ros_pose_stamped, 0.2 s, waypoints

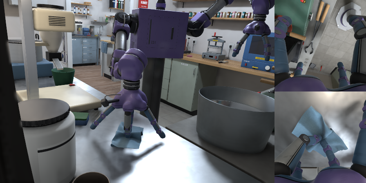R 718 -352 19, 1 0 -100, -93 36 -1, 0, tips 0 -8 178, 138 0 165, 0 12 178, -131 0 169. L 444 406 299, 0 0 -100, 0 -100 0, 195, tips 0 110 179, 110 0 179, 0 -110 179, -110 0 179. Camera 1398 -534 414, -91 27 -31, 27 96 7
right_pose: {position: {x: 0.7179, y: -0.3523, z: 0.0187}, orientation: {x: -0.568, y: 0.823, z: -0.003, w: 0.001}}
right_gripper: {position: 0.0001}
right_thumb: {thumb_x: 0.0000, thumb_y: -0.0079, thumb_z: 0.1784}
right_index: {index_x: 0.1375, index_y: 0.0000, index_z: 0.1647}
right_middle: {middle_x: -0.0003, middle_y: 0.0118, middle_z: 0.1784}
right_ring: {ring_x: -0.1313, ring_y: 0.0000, ring_z: 0.1695}
left_pose: {position: {x: 0.4437, y: 0.4058, z: 0.2993}, orientation: {x: -1.000, y: 0.000, z: 0.000, w: 0.000}}
left_gripper: {position: 0.1954}
left_thumb: {thumb_x: 0.0000, thumb_y: 0.1098, thumb_z: 0.1788}
left_index: {index_x: 0.1099, index_y: 0.0000, index_z: 0.1788}
left_middle: {middle_x: 0.0000, middle_y: -0.1099, middle_z: 0.1788}
left_ring: {ring_x: -0.1099, ring_y: 0.0000, ring_z: 0.1788}

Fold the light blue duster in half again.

right_pose: {position: {x: 0.7175, y: -0.3519, z: 0.0151}, orientation: {x: -0.567, y: 0.824, z: -0.002, w: 0.002}}
right_gripper: {position: 0.0000}
right_thumb: {thumb_x: 0.0000, thumb_y: -0.0002, thumb_z: 0.1742}
right_index: {index_x: 0.1297, index_y: 0.0000, index_z: 0.1700}
right_middle: {middle_x: -0.0003, middle_y: -0.0017, middle_z: 0.1704}
right_ring: {ring_x: -0.1300, ring_y: 0.0000, ring_z: 0.1698}
left_pose: {position: {x: 0.4440, y: 0.4058, z: 0.2994}, orientation: {x: -1.000, y: 0.000, z: 0.000, w: 0.000}}
